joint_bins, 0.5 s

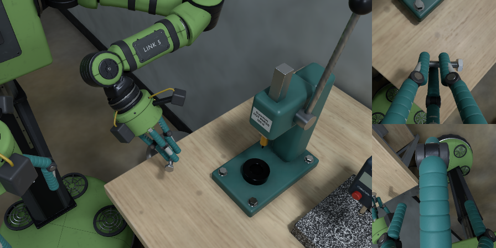R joints 108 22 -86 86 -74 102 -114, 481 -66 264, 0 0 -100, 0 -100 0, 102. L joints 76 54 -88 140 43 -105 -23, 434 233 99, 52 30 -80, 84 -31 44, 15. Torso joints 780. Camera 812 -36 720, -51 41 -75, 61 79 1

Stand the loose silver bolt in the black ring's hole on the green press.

128 128 128 128 128 128 128 255 136 136 98 134 84 127 68 1 128
